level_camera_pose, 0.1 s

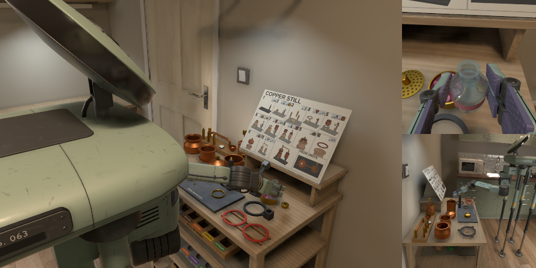R 280 622 969, 63 53 57, 67 0 -74, 45. Base. Camera 715, 0 38 93, 100 0 0
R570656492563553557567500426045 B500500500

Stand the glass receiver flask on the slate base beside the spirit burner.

R556655491552553567579500439037
